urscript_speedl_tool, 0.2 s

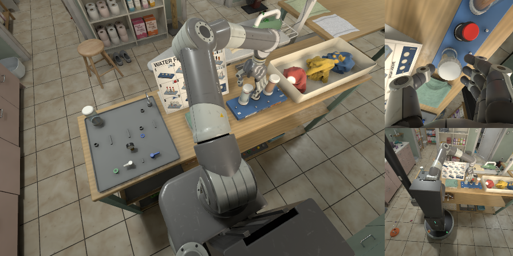R 301 737 682, 0 100 0, 78 0 -63, 65, tips 0 -45 176, 30 43 177, 0 43 178, -30 42 178. Base. Head -26 60. Camera 894, 0 87 50, 100 0 0

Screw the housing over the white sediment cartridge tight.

speedl(in_tool([-0.003, 0.004, -0.002, 0.00, 0.00, -2.19]), a=5)
rq_move(146)
set_thumb([0.000, 0.000, 0.000])
set_index([0.000, 0.000, 0.000])
set_middle([0.000, 0.000, 0.000])
set_ring([0.000, 0.000, 0.000])
set_base([0.000, 0.000, 0.00])
set_head([0.00, 0.00])
